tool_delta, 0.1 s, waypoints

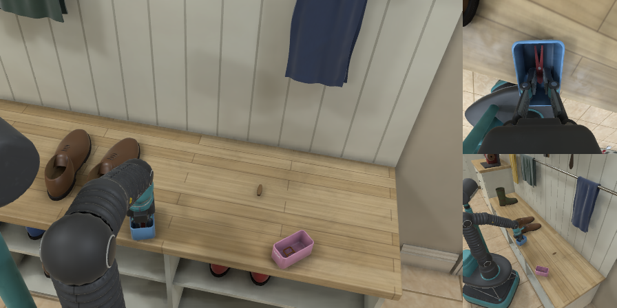R -181 1049 773, -3 99 17, 98 -1 18, 12. Camera 1072, 4 71 70, 100 -5 0

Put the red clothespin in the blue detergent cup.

R500500500500500502514
